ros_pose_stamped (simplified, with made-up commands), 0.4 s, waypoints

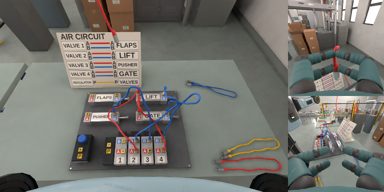R 369 -460 1183, 23 94 -26, 97 -23 0, 25, tips 19 -21 109, 19 21 109, -19 21 109, -19 -21 109. L 481 222 1604, 90 -41 -16, -42 -91 1, 0, tips 19 5 110, 19 -8 110, -19 -11 107, -19 10 107. Base. Head 0 57. Camera 123 -1 1478, 54 0 -84, 0 -100 0
right_pose: {position: {x: 0.3694, y: -0.4599, z: 1.1834}, orientation: {x: -0.624, y: -0.490, z: -0.477, w: 0.377}}
right_gripper: {position: 0.0255}
right_thumb: {thumb_x: 0.0186, thumb_y: -0.0207, thumb_z: 0.1091}
right_index: {index_x: 0.0186, index_y: 0.0210, index_z: 0.1091}
right_middle: {middle_x: -0.0186, middle_y: 0.0212, middle_z: 0.1091}
right_ring: {ring_x: -0.0186, ring_y: -0.0210, ring_z: 0.1094}
left_pose: {position: {x: 0.4805, y: 0.2224, z: 1.6042}, orientation: {x: 0.745, y: -0.160, z: 0.633, w: 0.140}}
left_gripper: {position: 0.0000}
left_thumb: {thumb_x: 0.0186, thumb_y: 0.0053, thumb_z: 0.1096}
left_index: {index_x: 0.0186, index_y: -0.0077, index_z: 0.1099}
left_middle: {middle_x: -0.0186, middle_y: -0.0105, middle_z: 0.1072}
left_ring: {ring_x: -0.0186, ring_y: 0.0104, ring_z: 0.1072}
base: {forward: 0.0000, left: 0.0000, turn_left: 0.000}
head: {pan: 0.000, tilt: 0.997}

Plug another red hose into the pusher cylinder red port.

right_pose: {position: {x: 0.3696, y: -0.4607, z: 1.1830}, orientation: {x: -0.624, y: -0.490, z: -0.477, w: 0.378}}
right_gripper: {position: 0.0259}
right_thumb: {thumb_x: 0.0186, thumb_y: -0.0207, thumb_z: 0.1092}
right_index: {index_x: 0.0186, index_y: 0.0217, index_z: 0.1087}
right_middle: {middle_x: -0.0186, middle_y: 0.0220, middle_z: 0.1094}
right_ring: {ring_x: -0.0186, ring_y: -0.0221, ring_z: 0.1093}
left_pose: {position: {x: 0.4617, y: 0.3959, z: 1.5840}, orientation: {x: 0.704, y: -0.132, z: 0.685, w: 0.132}}
left_thumb: {thumb_x: 0.0186, thumb_y: -0.0046, thumb_z: 0.1014}
left_index: {index_x: 0.0186, index_y: 0.0071, index_z: 0.0973}
left_middle: {middle_x: -0.0186, middle_y: 0.0010, middle_z: 0.0993}
left_ring: {ring_x: -0.0186, ring_y: -0.0005, ring_z: 0.0993}
base: {forward: 0.0000, left: 0.0001, turn_left: 0.000}
head: {pan: -0.002, tilt: 0.996}
